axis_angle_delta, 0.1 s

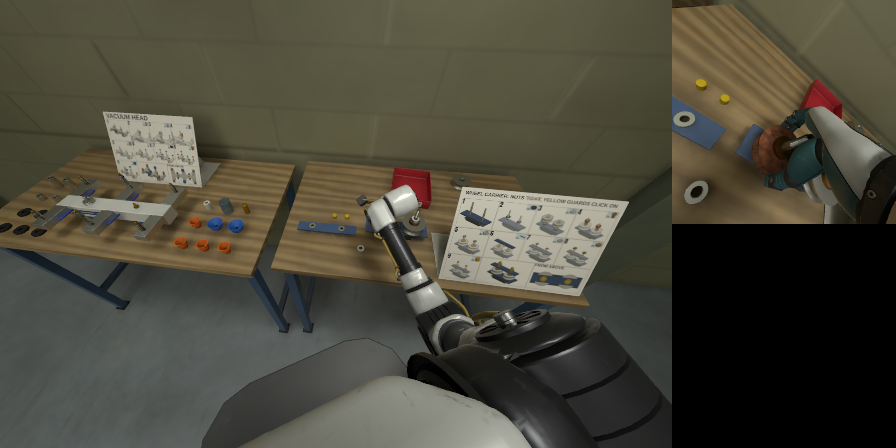R 498 -388 74, 0 0 -100, 88 -48 0, 80, tips 15 0 125, 23 94 126, 6 96 125, -10 40 66, -21 39 60. Base. Head -22 50. Camera 63 -33 692, 59 -24 -77, -37 -93 0

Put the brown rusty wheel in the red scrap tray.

gripper: 7.3; thumb: 0.0 0.2 0.0; index: 0.0 -0.4 0.0; middle: 0.0 -0.5 0.0; ring: 0.0 0.0 0.0; little: 0.0 0.0 0.0
base: 0.0 0.0 0.0
